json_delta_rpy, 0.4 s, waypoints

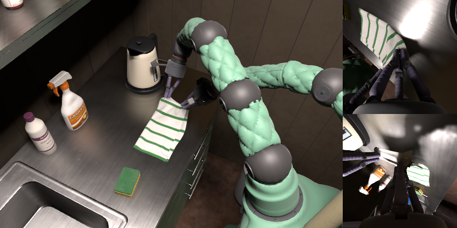R 296 536 985, -13 64 -76, 16 -74 -65, 4. L 320 629 981, -57 7 -82, 52 80 -30, 4. Camera -424 252 1857, 58 28 -77, 44 -90 0

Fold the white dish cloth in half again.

{"right": {"position": {"x": 1.4, "y": -2.8, "z": 21.0}, "rotation": {"roll": -0.5, "pitch": -0.1, "yaw": 1.0}, "grip": 0.00}, "left": {"position": {"x": 2.7, "y": 3.3, "z": 25.7}, "rotation": {"roll": 0.6, "pitch": -0.2, "yaw": 0.5}, "grip": 0.00}}
